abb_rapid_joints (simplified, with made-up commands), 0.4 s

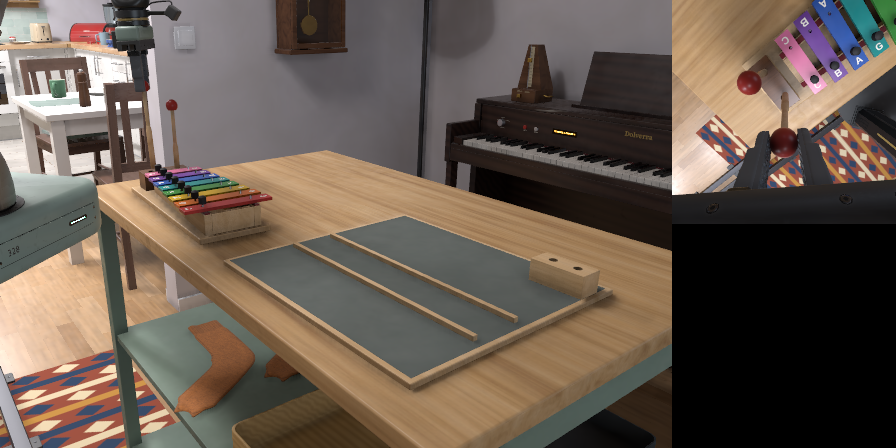R joints -69 26 30 98 -17 61 89, 30 514 1042, 4 1 -100, 27 -96 0, 24. Torso joints 531. Base. Camera 776 -671 1186, -24 91 -32, 97 26 0
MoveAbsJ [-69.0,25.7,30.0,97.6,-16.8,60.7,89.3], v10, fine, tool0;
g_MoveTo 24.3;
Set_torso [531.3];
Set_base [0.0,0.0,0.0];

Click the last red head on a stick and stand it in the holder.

MoveAbsJ [-67.9,25.5,30.7,97.8,-15.2,60.2,88.1], v20, fine, tool0;
g_MoveTo 14.6;
